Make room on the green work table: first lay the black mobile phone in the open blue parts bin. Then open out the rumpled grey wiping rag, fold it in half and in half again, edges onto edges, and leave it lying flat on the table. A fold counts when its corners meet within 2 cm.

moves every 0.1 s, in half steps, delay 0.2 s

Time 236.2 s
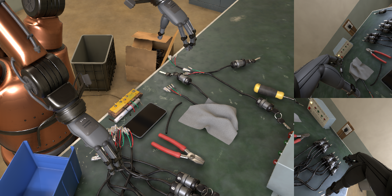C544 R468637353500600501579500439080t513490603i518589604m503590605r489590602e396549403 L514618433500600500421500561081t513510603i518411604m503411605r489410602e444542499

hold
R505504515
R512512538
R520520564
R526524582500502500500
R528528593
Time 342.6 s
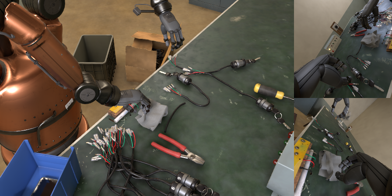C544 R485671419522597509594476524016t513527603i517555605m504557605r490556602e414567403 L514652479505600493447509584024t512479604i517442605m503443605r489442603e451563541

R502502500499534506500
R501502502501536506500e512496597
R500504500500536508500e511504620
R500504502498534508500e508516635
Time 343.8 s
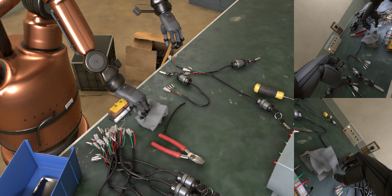C544 R486673419511599498586490450020t513523604i517556606m504556605r490556602e416574459 L514652479504600493447509584024t512479604i517442605m503443605r489442603e451563541

R502504500501534506500
R502506500501532506500
R500522500501526504500
R500538500501518504500
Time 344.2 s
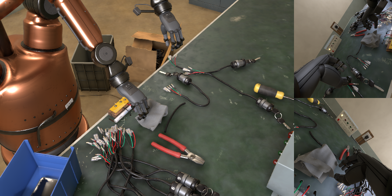C544 R486674419505600496571494430020t513523604i517556606m504556605r490556602e416577463 L514652479504600493447509584024t512479604i517442605m503443605r489442603e451563541

R500544500500510502500e517534498
R500538500e513528499
R498522500
hold
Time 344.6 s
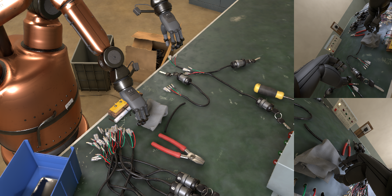C544 R486682419503600496564495424020t513523604i517556606m504556605r490556602e419584463 L514652479504600493447509584024t512479604i517442605m503443605r489442603e451563541

R500500500
R500500500
Rt500504501i500494500m500496501r500494500
hold
Rt500505500i500493499m500496500r500494500
Rt500506500i500493500m500494500r500494500
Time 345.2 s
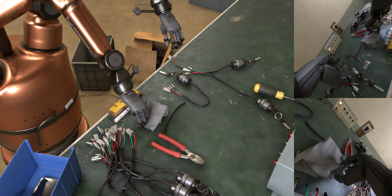C544 R486683419503600496565495424017t513524605i517554606m504554605r490554603e419585463 L514652479504600493447509584024t512479604i517442605m503443605r489442603e451563541

Rt500506500i500494500m500494500r500494500
Rt500505500i500495500r500494500
Rt500506500i500493499m500494500r500494500
Rt500506500i500494499m500494500r500494500
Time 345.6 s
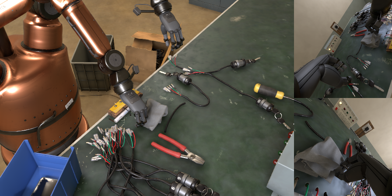C544 R486683419503600496565495424004t513531605i518546606m504548606r490546603e419585463 L514652479504600493447509584024t512479604i517442605m503443605r489442603e451563541

Rt500507499i500494498m500494499r500494499
Rt500509499i500494498m500494499
Rt501511497i499494498m500497499
Rt502517494i499491497m500496498r500499500
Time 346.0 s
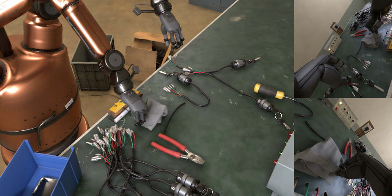C544 R486683419503600496565495424000t513532606i518543606m503543606r489540602e419585463 L514652479504600493447509584024t512479604i517442605m503443605r489442603e451563541

Rt502525491i498486494m501493496
hold
hold
R500488500i500485494
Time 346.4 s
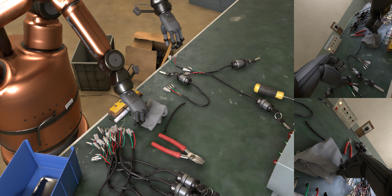C544 R486683419503600496565495424000t512534606i517543606m504542606r489538602e419585463 L514652479504600493447509584024t512479604i517442605m503442605r489442603e451563541

R502474500
R501460502
R501448502e487452478
R503438505500498500500e485442468
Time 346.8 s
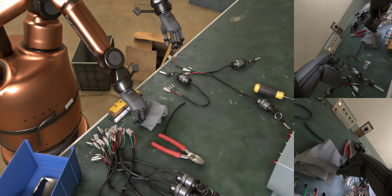C544 R486679419503600496565495424000t511535606i515544606m504542606r489538602e418581462 L514652479504600493447509584024t512479604i517442605m503442605r489442603e451563541

R505432503500496500500e482438461
R505430503502494500500e480438454
R506432508502494500500e478444452
R506436508501494502500e477452458
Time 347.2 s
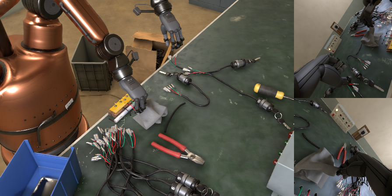C544 R487666420503600496566495425000t511535606i515544606m504542606r489538602e414568454 L514652479504600493447509584024t512479604i517442605m503443605r489442603e451563541

R506442508501494502500
R503464503502496500500
R500488500500498500500
R500500502
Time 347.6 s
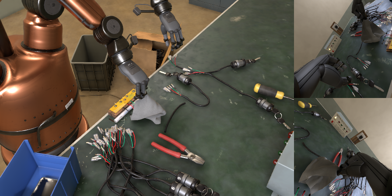C544 R488653422502600498570497428000t511534606i515544606m504542606r489538602e410560447 L514652479504600493447509584024t512479604i517442605m503443605r489442603e451563541

hold
hold
hold
hold
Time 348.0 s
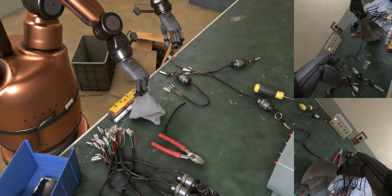C544 R488653422502600498570497429000t511534606i515544606m504542606r489538602e410560447 L514652479504600493447509584024t512479604i517442605m503443605r489442603e451563541

R500472500500492500500
R500444500502484500500
R500424500502480500500
R500416500501478502500e461454446
R501412502501476502500e460458443
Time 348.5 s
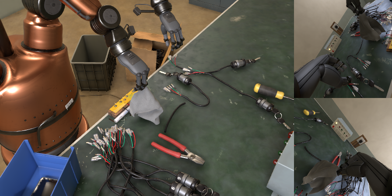C544 R488643422502600499576497436000t511534606i515544606m504542606r489538602e405553440 L514652479504600493447509584024t512479604i517442605m503442605r489442603e451563541

R501410502501474502500e460464441
R501410502501474502500e462470442
R501414502501476502500e467478447
R500428502502480500500e473484459
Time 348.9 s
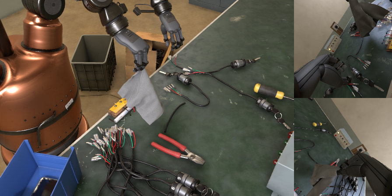C544 R488624423501600499587499451000t511534606i515544606m504542606r489538602e397545428 L514652479504600493447509584024t512479604i517442605m503443605r489442603e451563541

R500446500502484500500e482490471
R502470500
R500490500
hold
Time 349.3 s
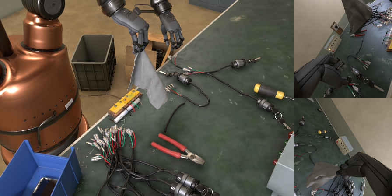C544 R488612423500600500592500461000t511534606i515544606m504542606r489538602e393543422 L514652479505600493447509584024t512479604i517442605m503443605r489442603e451563541

hold
hold
hold
hold
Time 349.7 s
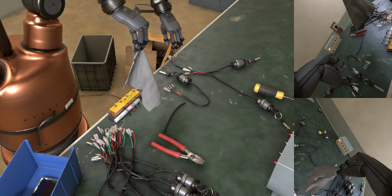C544 R488612423500600500592500461000t511534606i515544606m504542606r489538602e393543422 L514652479504600493447509584024t512479604i517442605m503442605r489442603e451563541

hold
hold
hold
hold
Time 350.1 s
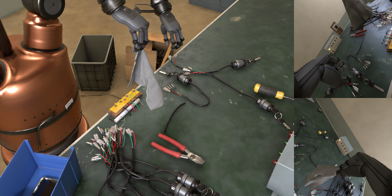C544 R488612423500600500592500461000t511534606i515544606m504542606r489538602e393543422 L514652479504600493447509584024t512479604i517442605m503443605r489442603e451563541

hold
hold
hold
hold
